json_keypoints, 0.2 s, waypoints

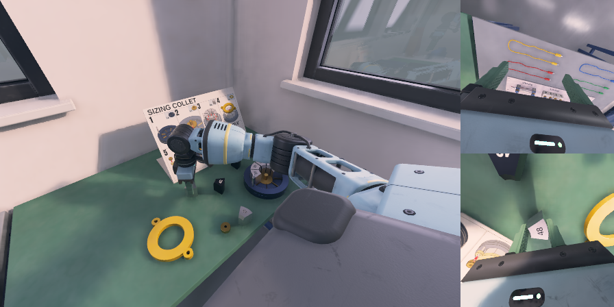R 575 -276 39, 0 0 -100, -73 68 0, 37. L 408 581 306, 0 0 -100, 0 100 0, 110. Base. Head -45 38. Camera 158 -61 541, 56 -56 -62, -71 -71 0
{"right": {"points": [574.7, -276.2, 158.8, 595.7, -295.5, 38.7, 553.6, -256.5, 38.8]}, "left": {"points": [407.5, 580.6, 426.4, 407.5, 645.6, 306.5, 407.6, 515.6, 306.4]}, "base": [0.0, 0.0, 0.000], "head": [-0.785, 0.663]}

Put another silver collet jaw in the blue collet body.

{"right": {"points": [575.4, -276.9, 170.8, 592.8, -292.9, 50.7, 557.9, -260.5, 50.8]}, "base": [0.0, -0.2, 0.000]}
